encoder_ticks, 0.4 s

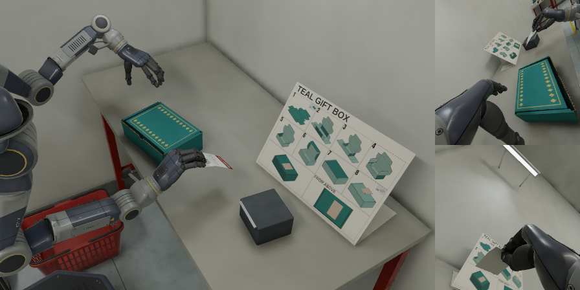R joints 19 -14 -16 90 6 35 -10, 519 -217 967, 95 -14 -28, 27 -4 96, 0, tips 15 41 124, 21 50 126, 3 53 125, -11 56 120, -27 56 109. L joints 28 48 -19 62 61 -89 -65, 602 219 967, 10 -18 -98, -47 86 -21, 96, tips 15 15 122, 21 -105 124, 4 -109 124, -13 -110 120, -29 -108 100. Torso joints 632. Base. Camera 21 -927 1774, 47 59 -66, 78 -63 0
2262,1888,1865,3072,2117,2448,1932,0,15,41,124,21,50,126,3,53,125,-11,56,120,-27,56,109,2367,2596,1832,2748,2738,1039,1306,96,15,15,122,21,-105,124,4,-109,124,-13,-110,120,-29,-108,100,632,0,0,2048

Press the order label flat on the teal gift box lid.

2275,1913,1737,3039,2213,2482,1807,0,18,52,120,21,48,124,4,51,124,-11,55,121,-27,55,109,2367,2596,1832,2748,2738,1039,1306,96,15,15,122,21,-108,123,4,-109,124,-13,-109,120,-29,-108,100,632,0,0,2048
